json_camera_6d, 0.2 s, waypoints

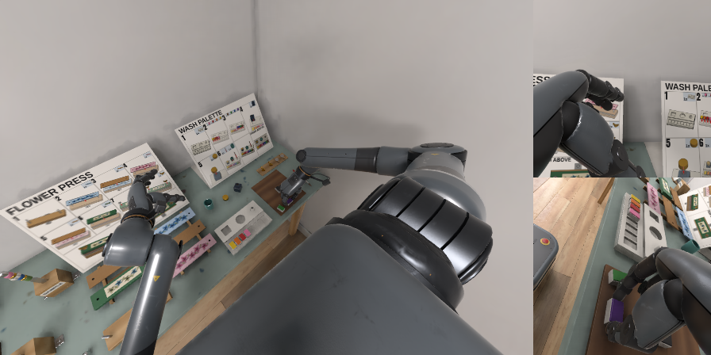R 101 98 818, -1 60 80, -88 38 -29, 13, tips 16 26 123, 25 67 124, 6 44 68, -13 40 60. L -305 28 561, 24 -18 95, 79 60 -8, 96, tips 17 13 122, 29 -106 123, 6 -107 125, -18 -107 121. Base. Camera 1535, 0 -61 -79
{"right": {"position": [0.101, 0.098, 0.818], "rotation": [0.474, 0.704, -0.529, -0.880, 0.375, -0.289], "gripper": 0.013, "thumb": [0.016, 0.026, 0.123], "index": [0.025, 0.067, 0.124], "middle": [0.006, 0.044, 0.068], "ring": [-0.013, 0.040, 0.060]}, "left": {"position": [-0.305, 0.028, 0.561], "rotation": [0.561, -0.776, -0.288, 0.793, 0.604, -0.082], "gripper": 0.096, "thumb": [0.017, 0.013, 0.122], "index": [0.029, -0.106, 0.123], "middle": [0.006, -0.107, 0.125], "ring": [-0.018, -0.107, 0.121]}, "base": [0.000, 0.000, 0.000]}

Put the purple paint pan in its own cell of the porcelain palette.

{"right": {"position": [0.101, 0.098, 0.818], "rotation": [0.474, 0.704, -0.529, -0.881, 0.376, -0.289], "gripper": 0.000, "thumb": [0.018, 0.035, 0.121], "index": [0.025, 0.059, 0.122], "middle": [0.006, 0.044, 0.065], "ring": [-0.013, 0.041, 0.058]}, "left": {"position": [-0.305, 0.028, 0.560], "rotation": [0.561, -0.776, -0.288, 0.793, 0.604, -0.082], "gripper": 0.096, "thumb": [0.017, 0.013, 0.122], "index": [0.029, -0.106, 0.124], "middle": [0.006, -0.107, 0.125], "ring": [-0.018, -0.107, 0.121]}, "base": [0.000, 0.000, 0.000]}
